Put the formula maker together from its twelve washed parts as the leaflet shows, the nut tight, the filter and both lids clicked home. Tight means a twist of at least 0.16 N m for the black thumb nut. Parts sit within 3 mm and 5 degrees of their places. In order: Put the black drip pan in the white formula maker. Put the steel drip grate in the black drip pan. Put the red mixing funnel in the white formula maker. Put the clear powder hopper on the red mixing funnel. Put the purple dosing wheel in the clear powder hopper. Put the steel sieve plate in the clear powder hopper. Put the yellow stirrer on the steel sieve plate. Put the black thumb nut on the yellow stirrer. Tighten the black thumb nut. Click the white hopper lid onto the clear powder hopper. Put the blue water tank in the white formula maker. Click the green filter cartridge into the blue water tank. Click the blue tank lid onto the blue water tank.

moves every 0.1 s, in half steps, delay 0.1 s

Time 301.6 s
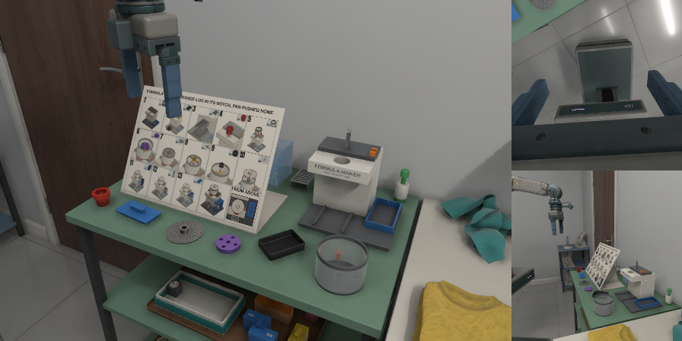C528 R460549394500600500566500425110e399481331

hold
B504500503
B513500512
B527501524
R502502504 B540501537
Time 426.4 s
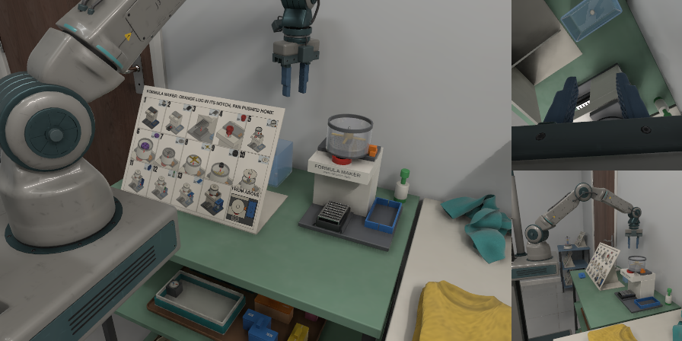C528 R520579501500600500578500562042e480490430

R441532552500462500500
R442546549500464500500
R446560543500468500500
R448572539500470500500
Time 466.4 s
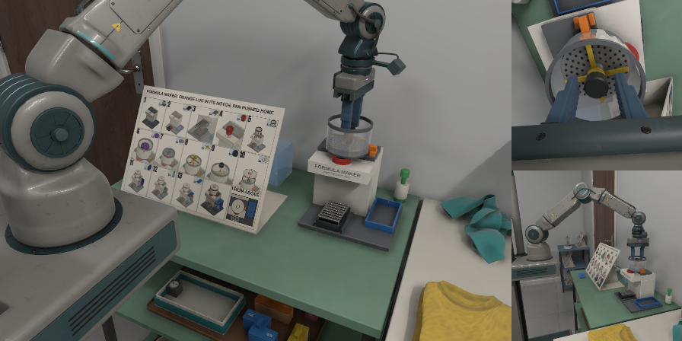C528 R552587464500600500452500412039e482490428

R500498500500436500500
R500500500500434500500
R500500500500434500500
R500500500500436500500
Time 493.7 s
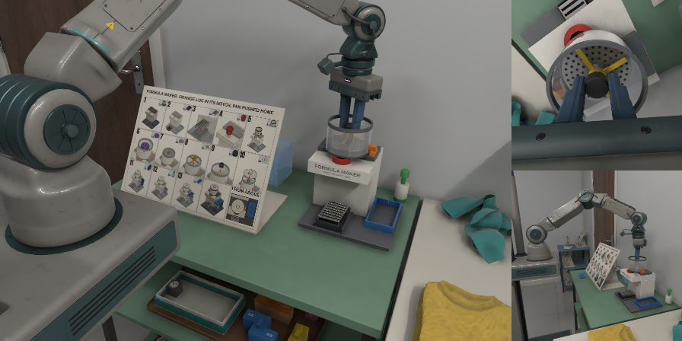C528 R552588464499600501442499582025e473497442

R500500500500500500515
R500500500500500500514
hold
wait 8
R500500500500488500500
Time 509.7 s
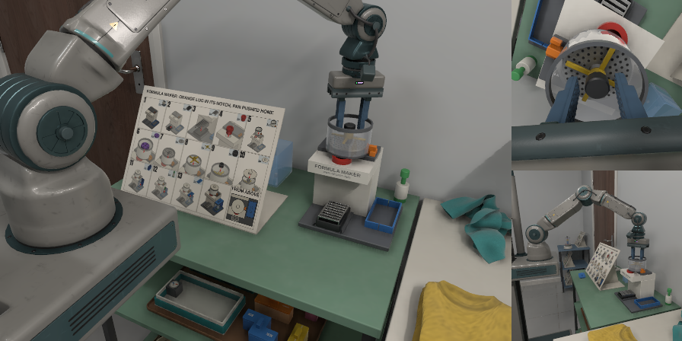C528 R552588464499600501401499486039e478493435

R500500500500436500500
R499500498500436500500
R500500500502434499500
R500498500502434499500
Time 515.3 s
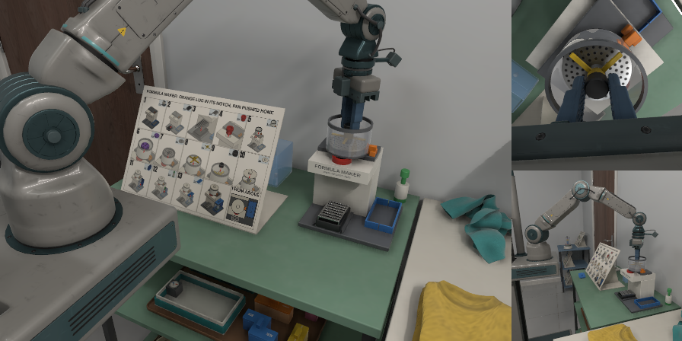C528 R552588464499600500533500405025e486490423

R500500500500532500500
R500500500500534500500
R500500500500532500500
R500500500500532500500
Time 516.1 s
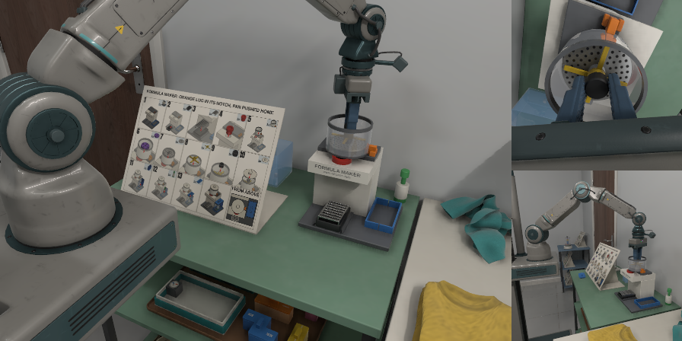C528 R552588464499600500490500401025e484490425

R500500500500534500500
R500500500500534500500
R500500500500534500500
R500500500500528500500
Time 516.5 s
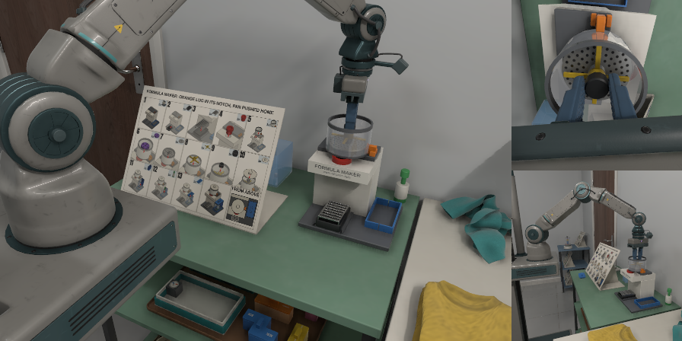C528 R552588464499600501464500407025e482491427

hold
R500500500500494500500
hold
hold
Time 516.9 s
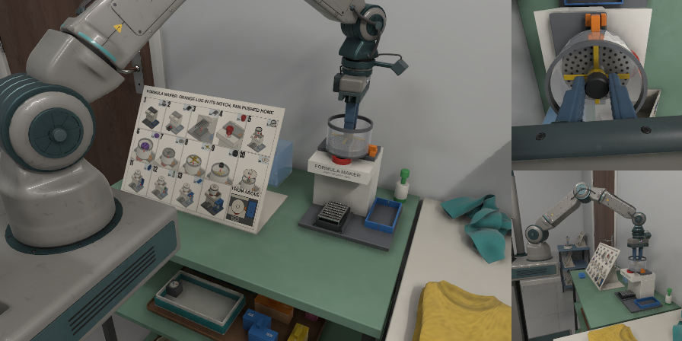C528 R552588464499600501462500408025e482491428

hold
hold
R500500500500500500515
R500500500500500500514
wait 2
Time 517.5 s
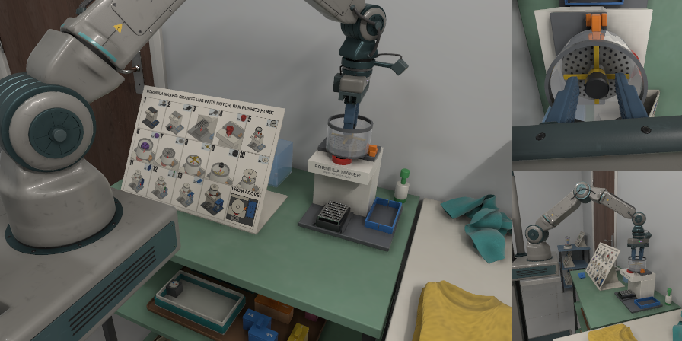C528 R552588464499600501462500408039e482491428

hold
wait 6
R500500500500490500500
R500500500500466500500
R500500500500446500500
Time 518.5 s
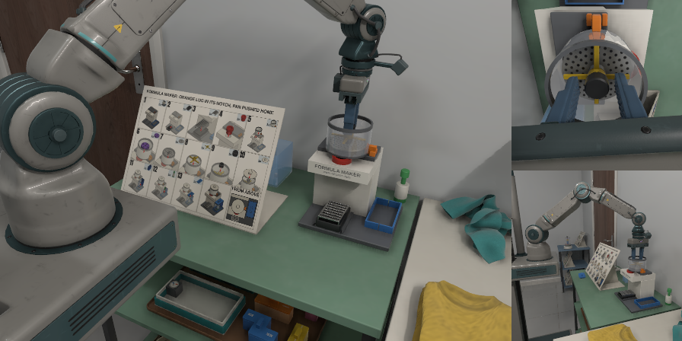C528 R552588464499600501464500407039e482491427

R500500500502436499500
R498498501502434499500
R499498498500434500500
R500500500500436500500
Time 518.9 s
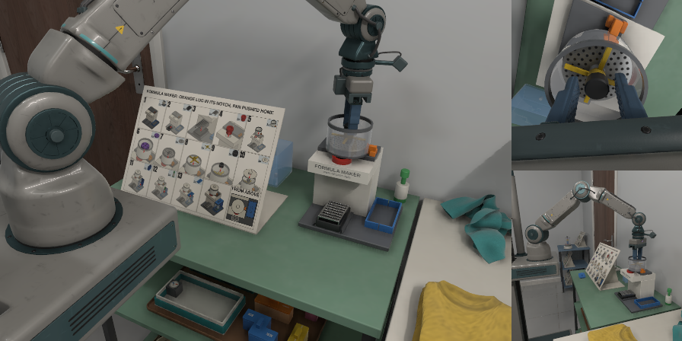C528 R552588464500600501505501400039e484490424

R500500500500436500500
R498500501500436500500
R497500499500444500500
R500500500500468500500
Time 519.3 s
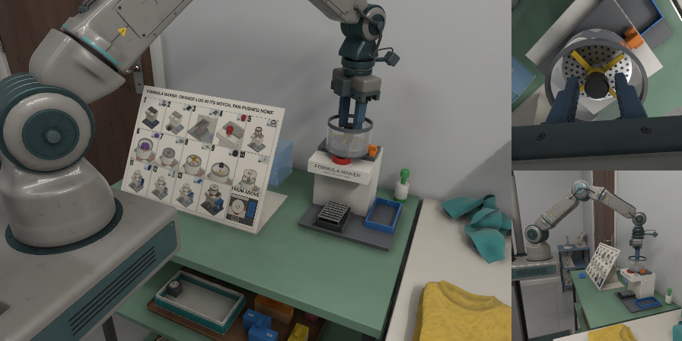C528 R552588464499600501549501413039e486490421

hold
R500500500
hold
hold
hold
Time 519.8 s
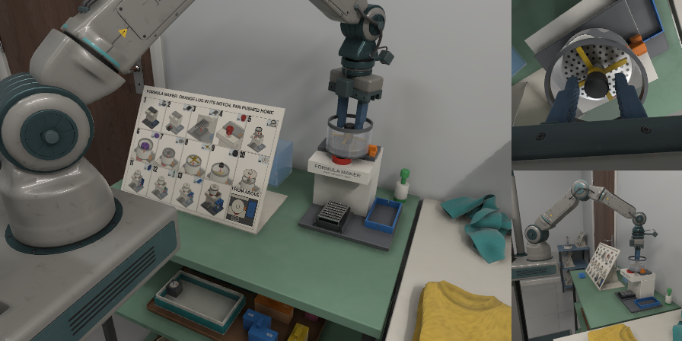C528 R552588464499600501561501421039e487490420

hold
R500500500500500500496
hold
R500500500500500500496
hold
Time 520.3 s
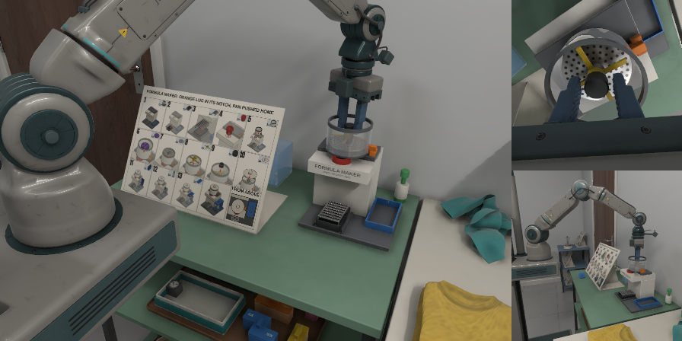C528 R552588464499600500561501421031e487490420

R500500500500500500496
hold
R500500500500500500496
hold
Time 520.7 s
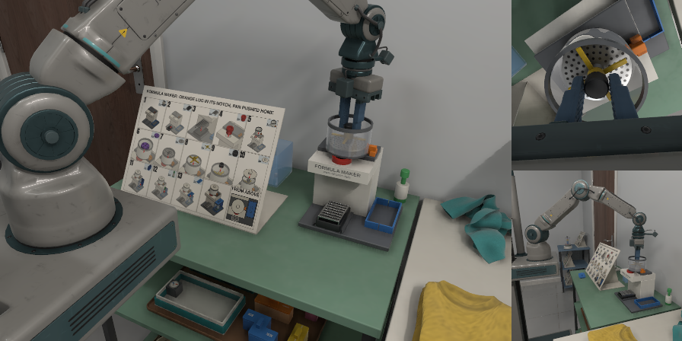C528 R552588464499600500561501421025e487490420

R500498500502500499496
hold
R500498500500500500500
hold
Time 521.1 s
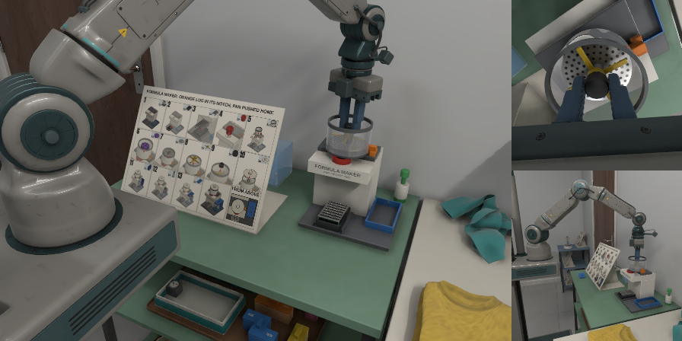C528 R552588464500600501561501421025e487489420

hold
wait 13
R500498500500504500500
R500500500500512500500
R499500498500518500500
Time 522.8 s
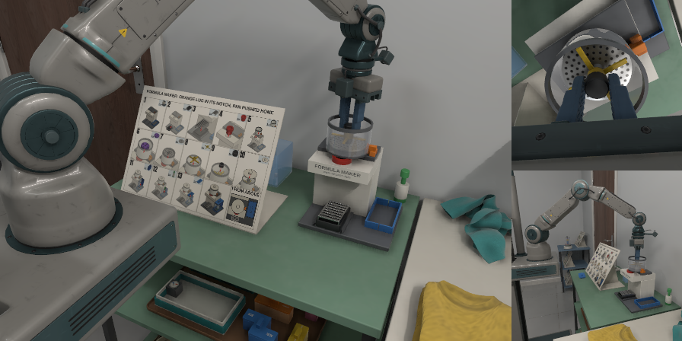C528 R552588464499600501558501419025e487489421

R499500498500520500500
R499500498500516500500
R500500500500512500500
R500500500500510500500
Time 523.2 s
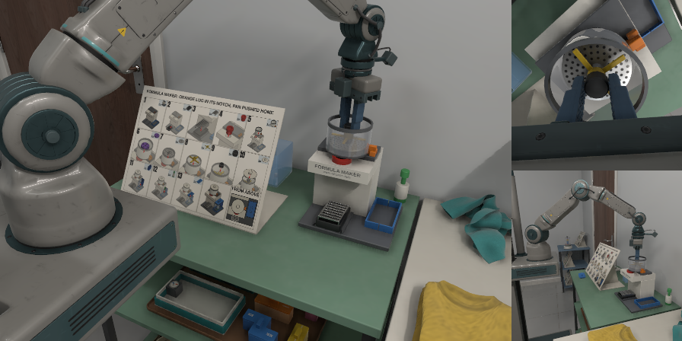C528 R552588464500600501550501414025e486489421

R500500500500510500500
R500500500500500500500
hold
hold
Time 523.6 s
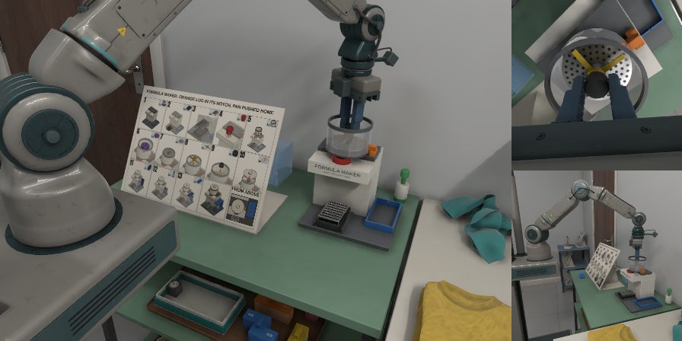C528 R552588464500600501548501412025e486489421

hold
R500500500500498500506
R500500500500498500514
hold
hold
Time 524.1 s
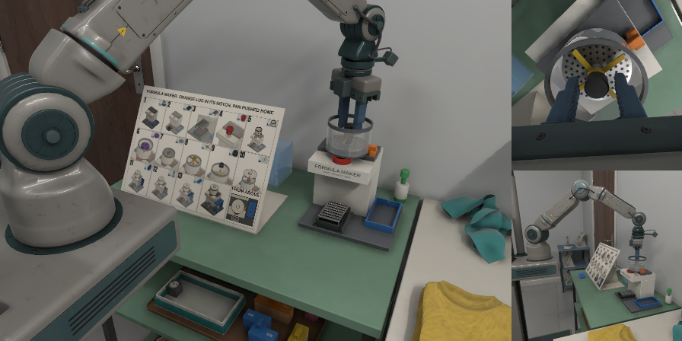C528 R552588464500600501548501412039e486489421

hold
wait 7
R497480499
R496458502500498500505
R493440517499492498500
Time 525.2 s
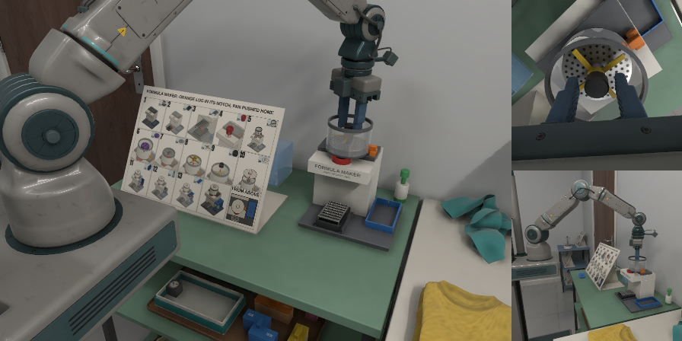C528 R552586464500600501549501413039e485488421

R488436538497484499500
R478454563498478501500
R470476578500478500500
R456492582500478500500
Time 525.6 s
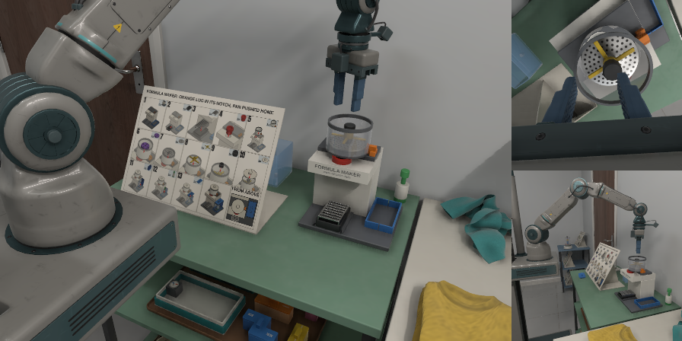C528 R549575471500600500557500418044e483487422

R446496581500480500500
R439502575500482500500
R436508573500482500500
R433514572500482500500
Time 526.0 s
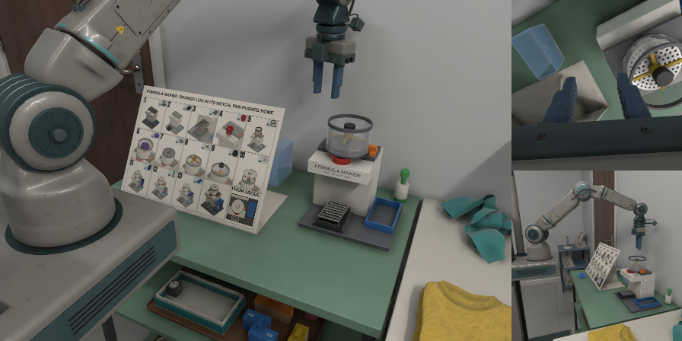C528 R538575489500600500569500428044e477489431

R432516570500484500500
R430522566500486500500
R429524564500486500500
R425526560500486500500
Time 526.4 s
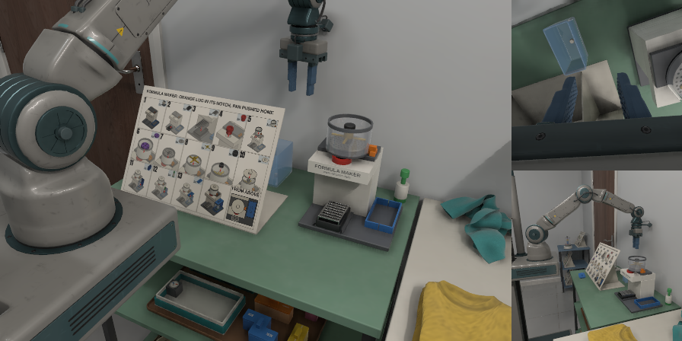C528 R524578503500600500577500436044e472492438

R423526556500486500500
R421526548502488499500
R420528542501490502500
R420532540501490502500
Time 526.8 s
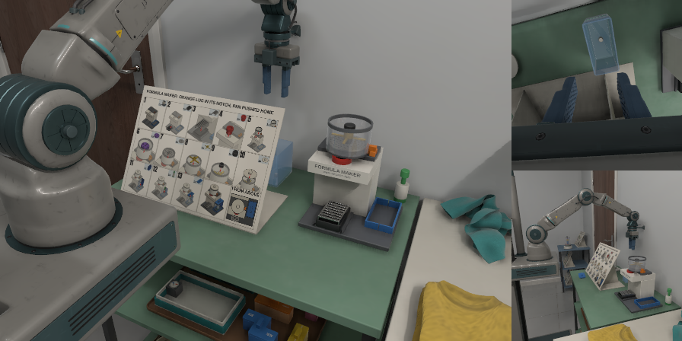C528 R508584514500600500582500443044e466494444

R420536540500490500500
R422542541500490500500
R422546541500490500500
R426552539500492500500
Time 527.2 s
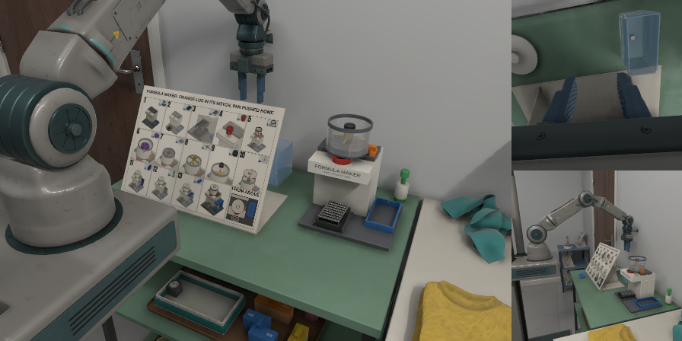C528 R493590522500600500586500449044e461496448

R427552537502492499500
R428554534500494500500
R429552533500496500500
R429554533500498500500
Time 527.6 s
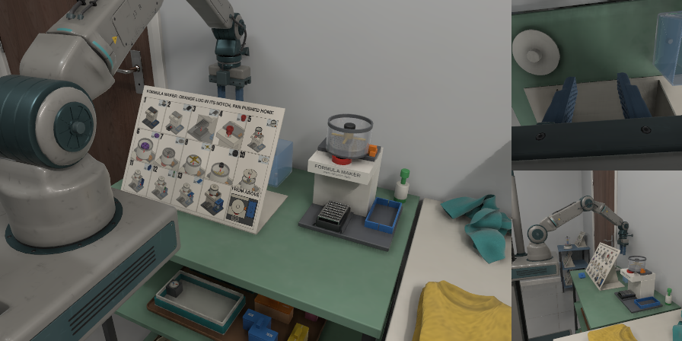C528 R478601529500600500589500454044e455503455

R429552533
R428552534
R429556533
R433562531
